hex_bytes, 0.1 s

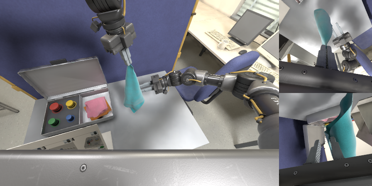R 15 530 388, -94 31 -12, 12 -1 -99, 26. L -47 282 341, 20 98 -3, 62 -11 78, 2. Base. Head 0 56. Camera 673, 0 83 56, 100 0 0

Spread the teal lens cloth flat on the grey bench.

80580283D800800800C37800800800800800800FFF800800800800800
